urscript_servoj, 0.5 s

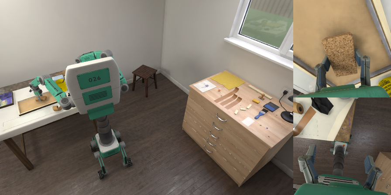R joints 157 -10 46 88 -11 -68 50, 399 44 1136, 0 0 -100, 0 -100 0, 116. L joints 113 18 -24 59 18 -56 37, 592 583 855, 0 0 -100, 96 -29 0, 60. Torso joints 280. Base. Camera -1450 165 2310, 68 -34 -66, -44 -90 1
servoj([2.7374, -0.1750, 0.7987, 1.5443, -0.1851, -1.1941, 0.8677]) # right
rq_move(0) # right
servoj([1.9797, 0.3165, -0.4146, 1.0245, 0.3179, -0.9701, 0.6419]) # left
rq_move(123) # left
set_torso([0.280])
set_base([0.000, 0.000, 0.0000])

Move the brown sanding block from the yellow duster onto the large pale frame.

servoj([1.9597, 0.3185, -0.4053, 1.0282, 0.3225, -0.9471, 0.6398]) # left
rq_move(165) # left
set_base([0.000, 0.000, -0.0001])
